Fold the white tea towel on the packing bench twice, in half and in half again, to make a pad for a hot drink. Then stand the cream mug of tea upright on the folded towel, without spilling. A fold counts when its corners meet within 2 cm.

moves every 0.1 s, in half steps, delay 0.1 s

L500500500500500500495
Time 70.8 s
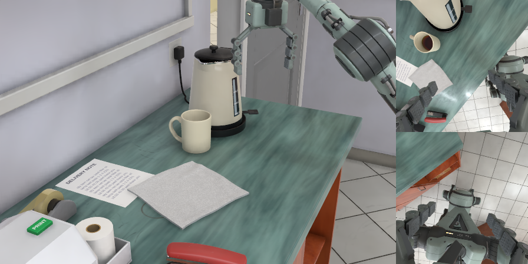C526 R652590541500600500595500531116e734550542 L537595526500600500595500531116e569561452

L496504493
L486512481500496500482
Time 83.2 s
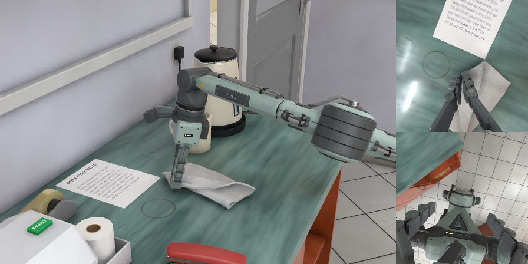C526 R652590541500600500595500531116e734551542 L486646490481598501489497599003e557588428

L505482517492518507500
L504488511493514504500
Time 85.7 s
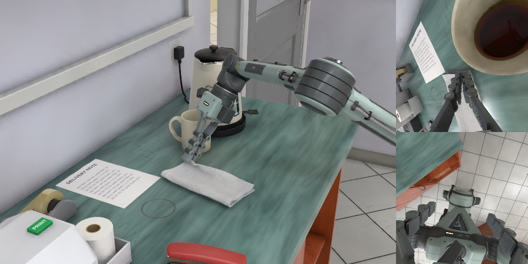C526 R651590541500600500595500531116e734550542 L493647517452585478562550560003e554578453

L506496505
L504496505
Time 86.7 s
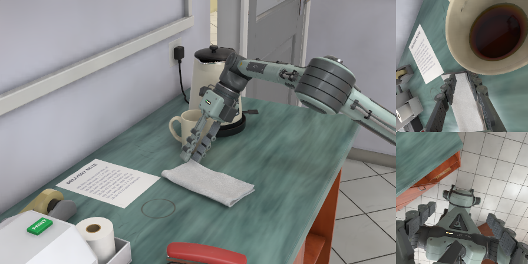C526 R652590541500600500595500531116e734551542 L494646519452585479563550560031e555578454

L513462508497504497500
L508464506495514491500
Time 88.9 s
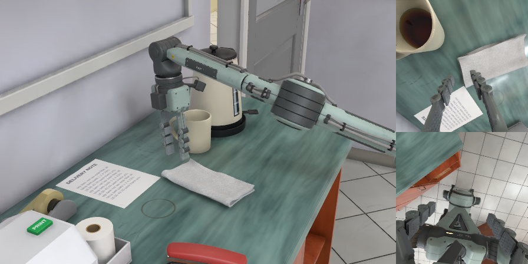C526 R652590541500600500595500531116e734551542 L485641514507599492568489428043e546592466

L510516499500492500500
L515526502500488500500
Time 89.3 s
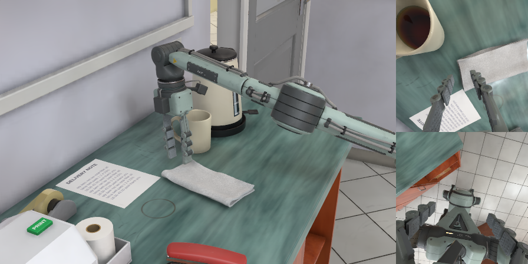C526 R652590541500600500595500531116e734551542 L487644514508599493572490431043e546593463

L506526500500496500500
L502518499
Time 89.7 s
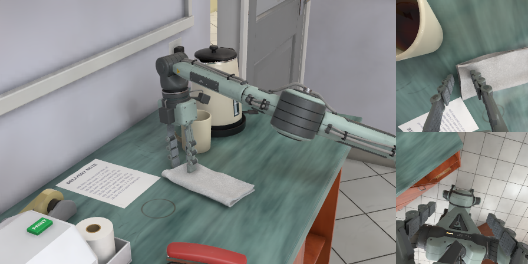C526 R651590541500600500595500531116e734550542 L489650514508599493575490435043e545594460

L506508494502500499479
L508508493
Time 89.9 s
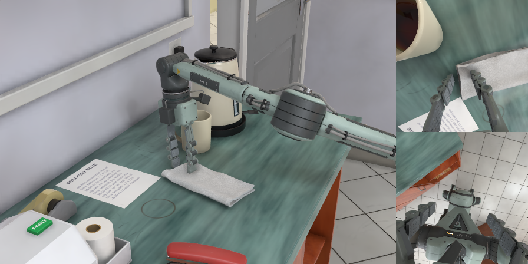C526 R652590541500600500595500531116e734550542 L489650514507599493575490435043e545595459

L508508493499500498474
L505510494
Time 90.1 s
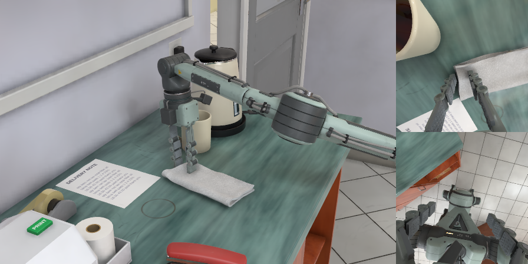C526 R652590541500600500595500531116e734550543 L490649513507600494575490435026e545595457

L505510494500500500494
L506510492500500500494
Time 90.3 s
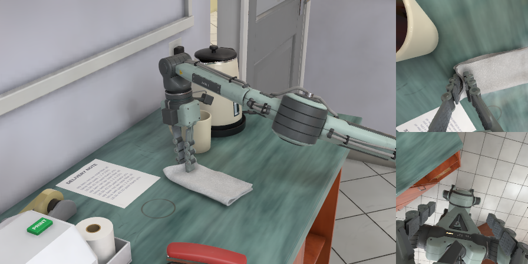C526 R652590541500600500595500531116e734550543 L491649513508599493575490435011e545595456

L506510492
hold
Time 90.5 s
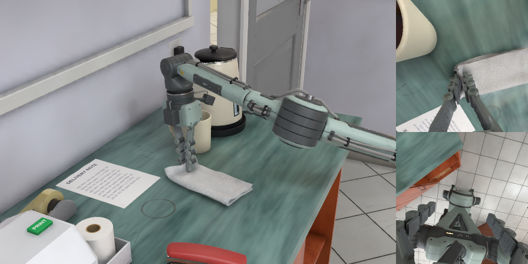C526 R652590541500600500595500531116e734550543 L491649512507600494575490435006e545596455

hold
hold
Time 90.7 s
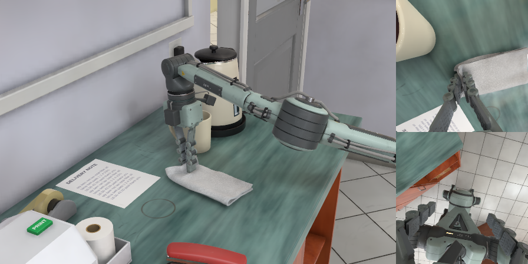C526 R652590541500600500595500531116e734550542 L492649512507600494575490435006e545596454

hold
L501504496
L503498495
L506488492501500502500
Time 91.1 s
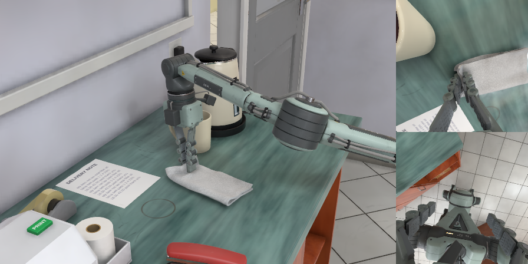C526 R652590541500600500595500531116e734550542 L492649512507600494575490435006e545596454

L511476488504500505500
L518466484507500508500
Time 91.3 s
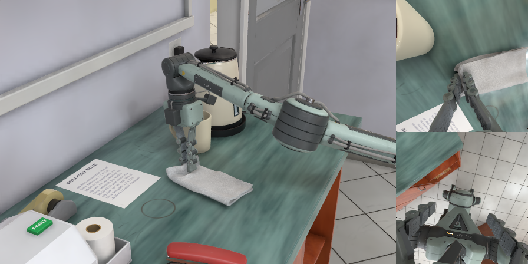C526 R651591541500600500595500531116e734550542 L492648511507600494575491435006e545597452

L520466483509500508500e510508451
L516474484506500506500e513496460
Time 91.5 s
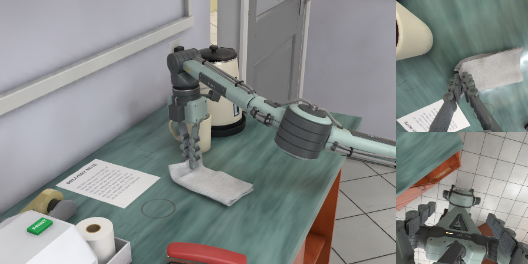C526 R652590541500600500595500531116e734550542 L494645509504600497575495434006e546598447

L513484488504500505500e511492474
L506492494
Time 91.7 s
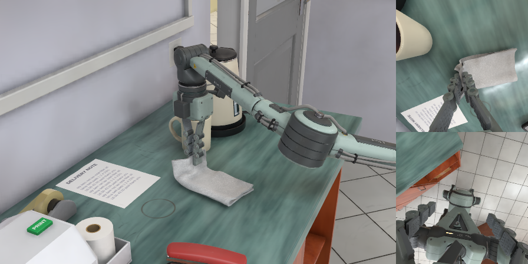C526 R652590541500600500595500531116e734550543 L496641508501600500575499434006e547598442

L502498499
hold
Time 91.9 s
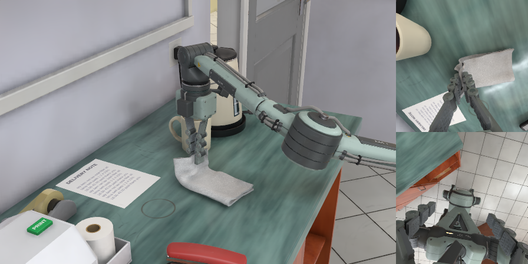C526 R652590541500600500595500531116e734551543 L497641507499600501575501434006e548598440

hold
L508492491504500505500
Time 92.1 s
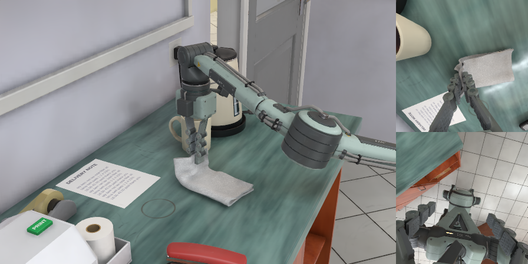C526 R652590541500600500595500531116e734551542 L497641507500600500575500434006e548598441

L518482484507500510500
L528476476512500513500e529492438
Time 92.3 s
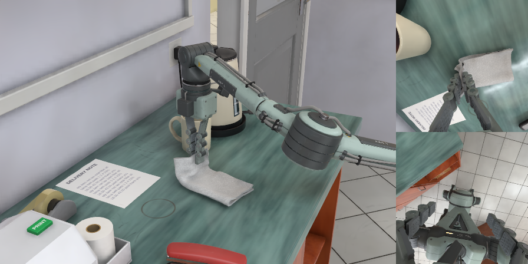C526 R651591541500600500595500531116e734551542 L498640506498600501575502434006e548598439

L535476472513500515500e546470427
L541478464514500519490e557476415
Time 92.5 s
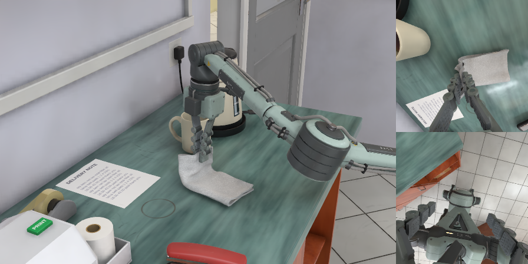C526 R651590541500600500595500531116e734551542 L500638505495600505575507434006e551598432

L544484459517500520500e562496409
L545496456519500519500e567512407
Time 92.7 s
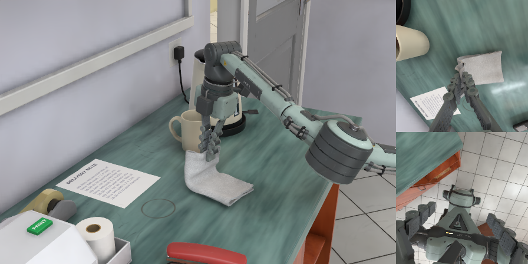C526 R652590541500600500595500531116e734550543 L505635500486598511574518435006e557595422

L546504458519500519500
L545514463516500518500
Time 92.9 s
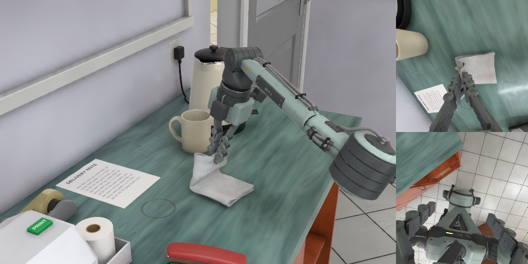C526 R652591541500600500595500531116e734551543 L510635495478596519572529437005e565596412

L540524466516500516500
L531530471512500513500
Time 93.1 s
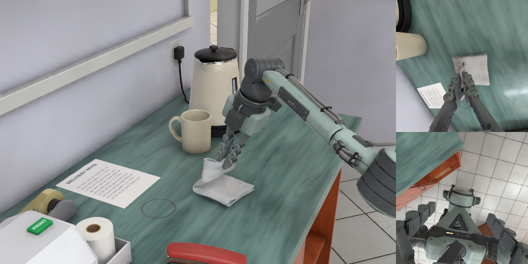C526 R652590541500600500595500531116e734551542 L515636491471592525570538439005e573598403

L522532478509502510500
L517526486507502508500
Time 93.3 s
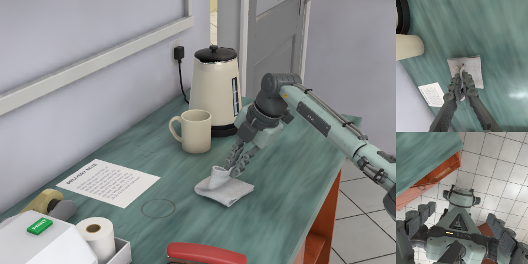C526 R652590541500600500595500531116e734551542 L519639487466589530568545442005e580601396

L512518492504500505510e517524482
L506510494e501526491
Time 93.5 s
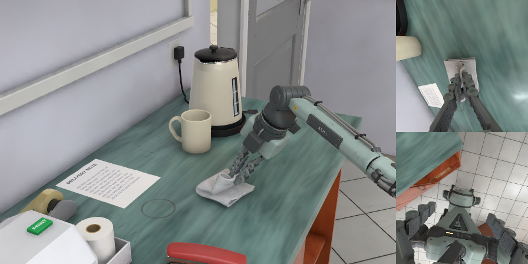C526 R651590541500600500595500531116e734551542 L521643486463587533566549443005e584603393

L503502497500500500526e498524492
L505498494e501514496
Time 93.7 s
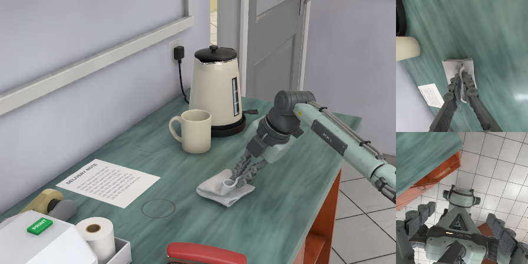C526 R652590541500600500595500531116e734550542 L521644485462587533565550443008e585606392

L505496496e505506494
L503498497500500500500
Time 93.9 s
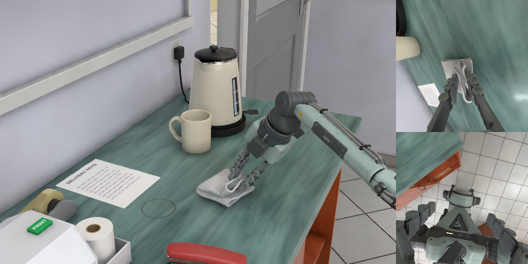C526 R651590541500600500595500531116e734550542 L522644485462587533565550443026e585608391

hold
hold
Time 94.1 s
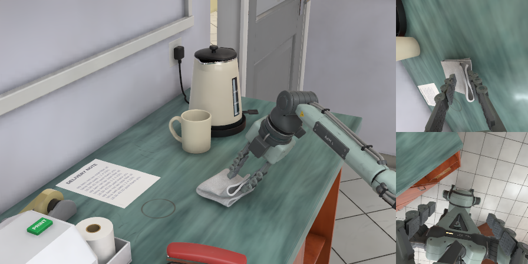C526 R652590541500600500595500531116e734551542 L522643484462587533565550443031e585608391

hold
L504490499e497508499
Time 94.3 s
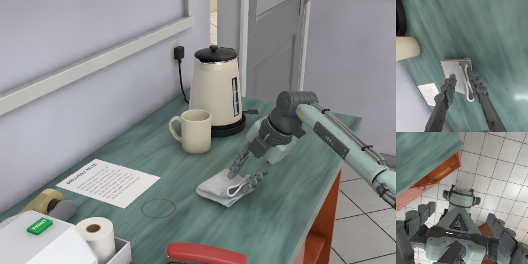C526 R652590541500600500595500531116e734551542 L522643484462587533565550443031e585608391

L505480496e496512499
L507468496502498499500e496512499
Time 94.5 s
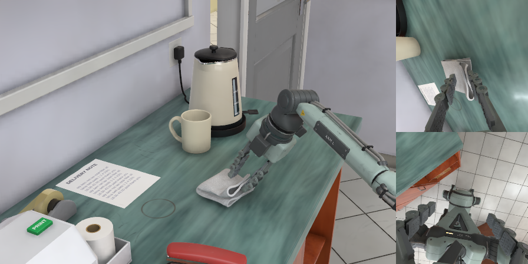C526 R651590541500600500595500531116e734550542 L523642484462587533565550443031e585609391

L508460500503494497513e489510504
L500458515508484493500e475498514
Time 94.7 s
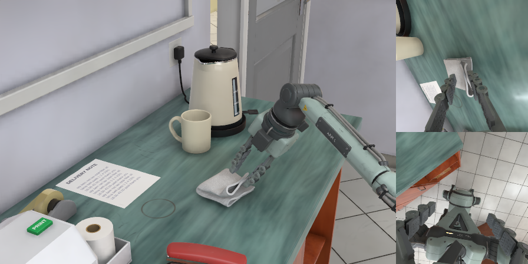C526 R652590541500600500595500531116e734551542 L524638483462586533566550444031e585610391

L490462535513474489533e462484527
L479472559518462484500
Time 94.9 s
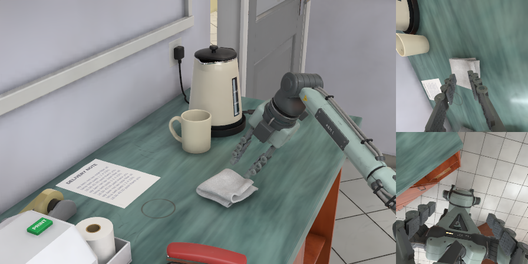C526 R652590541500600500595500531116e734550542 L523633486462586534572550452031e582610392

L470478577525450480540
L466480584528446476540
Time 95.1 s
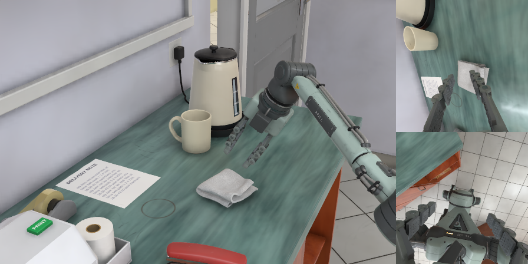C526 R652590541500600500595500531116e734550542 L521630493463586534582548468046e576607397

L464480585528446476540
L464480585528444476539
